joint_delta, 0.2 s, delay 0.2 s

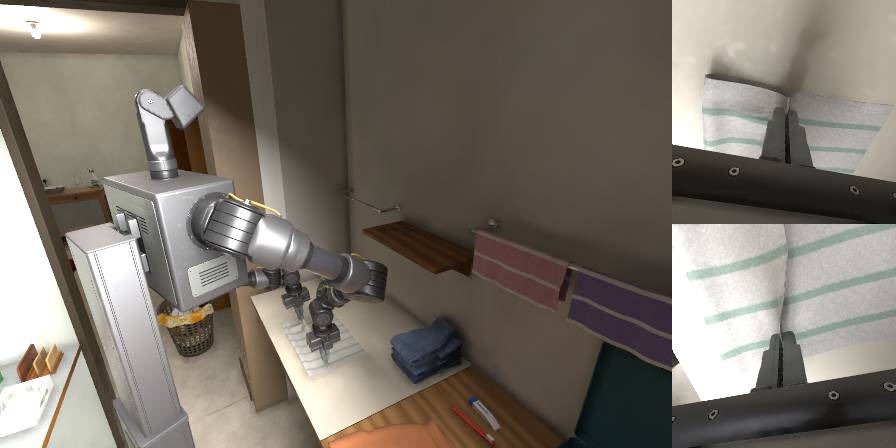R joints 55 23 -109 88 -47 -33 79, 406 -146 34, 10 8 -99, 92 -39 6, 2. L joints 17 -3 -19 68 -13 -78 100, 518 107 38, 11 -4 -99, 92 -37 12, 2. Torso joints 926. Base. Camera -265 -850 874, 70 64 -33, 66 -75 -5

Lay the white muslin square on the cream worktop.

R494492499465510520478498 L516496495455508521497498 B500500500
